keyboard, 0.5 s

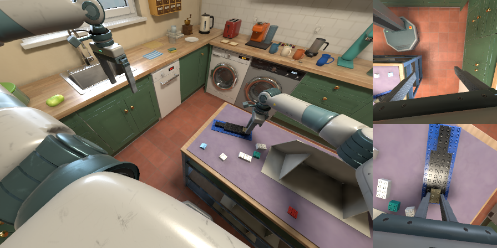R 384 624 462, 0 100 0, 34 0 94, 31. L -288 328 497, 0 100 0, -86 0 51, 128. Base. Camera 1532, 0 78 63, 100 0 0

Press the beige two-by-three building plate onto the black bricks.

R> f1 w1 x29
